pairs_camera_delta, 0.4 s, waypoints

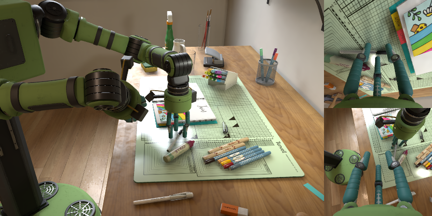R -73 1 761, 16 16 97, 89 -45 -8, 40. L 49 77 930, 1 87 49, -9 -49 87, 38. Camera 544, -1 -87 -49

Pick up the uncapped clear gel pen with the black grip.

R: position x=+0 y=+0 z=+0 grip=-1 | L: position x=+0 y=+1 z=+1 rotation rx=-0.1 ry=+0.0 rz=-0.1 grip=-38
